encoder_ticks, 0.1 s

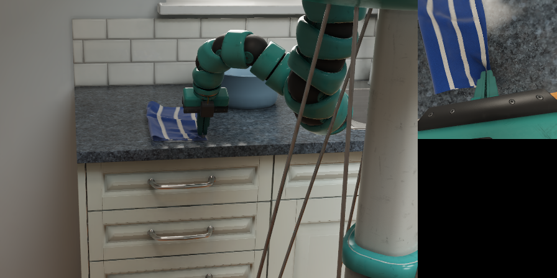R joints 17 7 31 32 58 -37 59, 557 -417 23, 26 -27 -93, -73 -68 0, 2. Torso joints 757. Camera -407 998 591, 52 -79 -33, -83 -56 3
2242,2123,2403,2409,2705,1623,2714,2,757

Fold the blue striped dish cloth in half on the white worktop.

2243,2123,2403,2409,2706,1623,2713,28,757
